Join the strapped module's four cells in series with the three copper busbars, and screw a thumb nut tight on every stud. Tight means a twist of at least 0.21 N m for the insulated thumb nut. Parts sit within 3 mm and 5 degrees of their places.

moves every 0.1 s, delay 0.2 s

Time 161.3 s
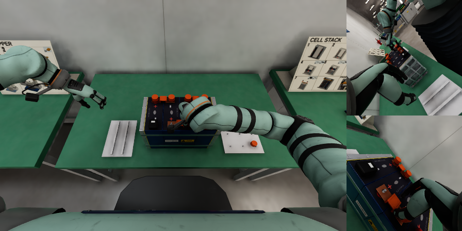C557 R507617319500600499483501599018t512517605i514558605m506537553e585590294 L424606330500600499400500498038t513486604i518435605m503435605e369545269 E500554

R537500508i500493500
R529501522i498483499
R504499527i500489499m500500502
R478498523i500499500m500500504
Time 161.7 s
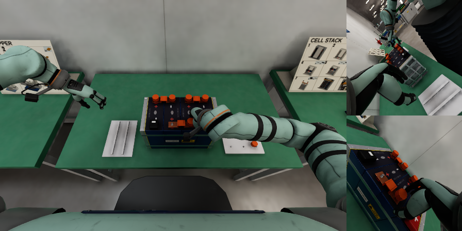C557 R519617316499600500483500599021t513518605i514567606m506536556e598588287 L425606330501600500400500498038t513486604i518435605m503435605e370545269 E500554

R462497507i499503500m500500504e464504522
R460497488m499500504
R474498473t512504501
R492498468t519513502
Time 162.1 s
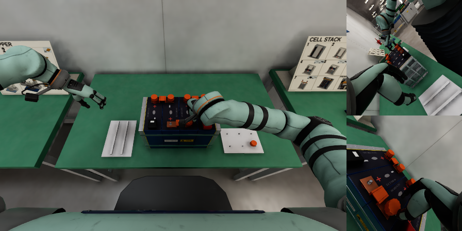C557 R513618325500600499483501599020t501514603i513558605m506536559e590587293 L424605330500600500400500498038t513486604i518435605m503435605e368545270 E500554

R518500477t508507500
R537501491t502502500
R539501508t500499500i501492500
R532500522i499485499
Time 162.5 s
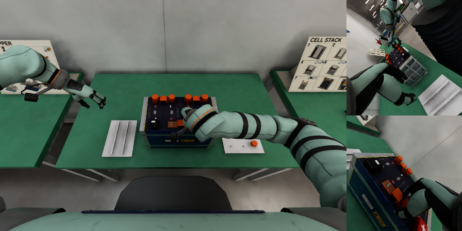C557 R511617314499600500483500599020t513519604i512567606m505536562e590590292 L424606330501600500400501498038t513486604i518435605m503435605e370545269 E500554

R506498525t499499500i500490499
R479497521i499498500
R463497504i499501500m500500501
R460497486
